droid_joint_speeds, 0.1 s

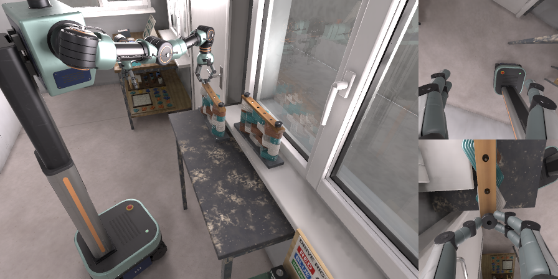R joints 67 -15 26 -6 -94 -144, 679 -79 207, 0 0 -100, -92 39 0, 19, tips 0 -18 145, 12 17 146, -12 18 146. L joints 5 23 112 25 -115 99, 424 327 123, 0 0 -100, 0 -100 0, 126, tips 0 75 145, 12 -74 147, -12 -74 147. Torso joints 892. Base. Camera -112 -1030 782, 51 59 -62, 76 -65 0

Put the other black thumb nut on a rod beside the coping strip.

[-0.01, 0.00, -0.04, 0.00, 0.04, 0.00, 0.97, 0.000, 0.000, 0.000, 0.000, 0.000, 0.000, 0.000, 0.000, 0.000, 0.00, 0.00, 0.00, 0.00, 0.00, 0.00, 0.00, 0.000, 0.000, 0.000, 0.000, 0.000, 0.000, 0.000, 0.000, 0.000, 0.000, 0.000, 0.000, 0.00]
